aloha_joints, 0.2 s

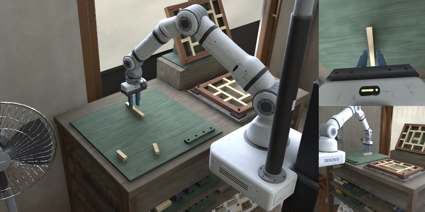R joints -15 51 84 -1 43 16, 710 164 59, 0 0 -100, 0 100 0, 26. Torso joints 588. Camera -490 996 996, 65 -53 -54, -63 -78 1
[-0.268, 0.889, 1.465, -0.023, 0.744, 0.286, 0.24, 0.588]

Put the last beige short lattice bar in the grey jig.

[-0.266, 0.900, 1.462, -0.023, 0.735, 0.284, 0.24, 0.588]
